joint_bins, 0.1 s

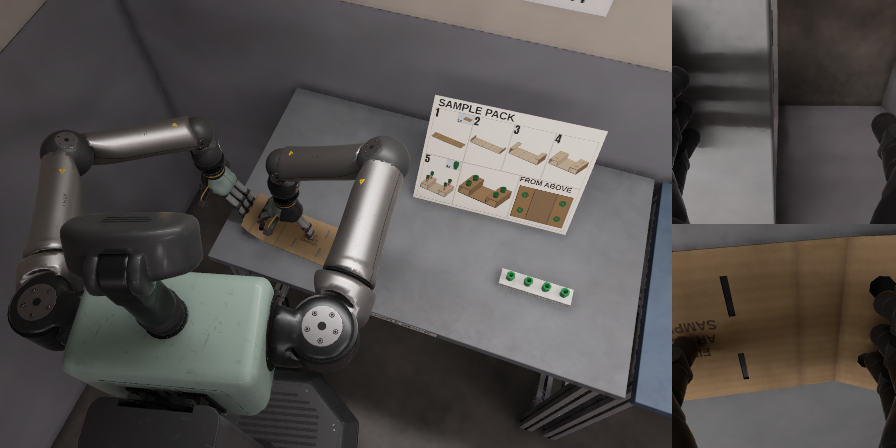R joints 95 17 -122 97 -53 0 98, 502 -52 26, 3 10 -99, 32 94 11, 120, tips 0 -70 145, 23 65 147, 0 67 147, -23 66 147. L joints 91 21 -114 82 -67 3 43, 566 128 37, 0 1 -100, 33 94 1, 124, tips 0 72 145, 23 -68 147, 0 -70 147, -23 -69 147. Torso joints 804. Base. Camera -191 -326 1348, 47 9 -88, 10 -99 -5

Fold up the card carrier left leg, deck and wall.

128 123 128 123 123 131 130 214 128 128 128 128 128 128 128 128 128 128 128 128 128 127 128 128 128 128 129 251 128 128 128 128 127 128 128 128 128 128 128 128 128 128 128 128
